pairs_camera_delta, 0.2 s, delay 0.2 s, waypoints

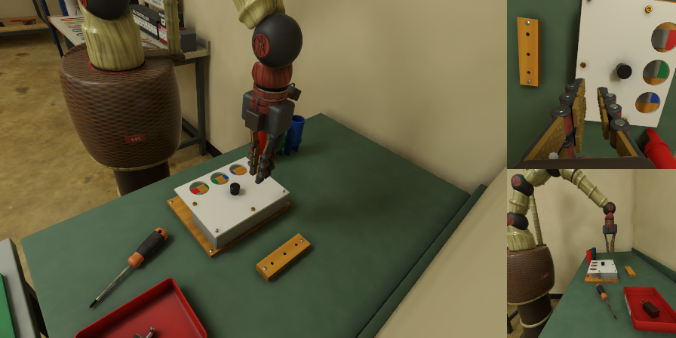R 13 2 638, -9 76 64, -76 -47 44, 15. Base. Camera 581, 9 -76 -64

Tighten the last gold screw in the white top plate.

position x=+1 y=-13 z=+4 rotation rx=+2.4 ry=-17.3 rz=-14.2 | base forward=+1 left=+0 turn_left=+0.0
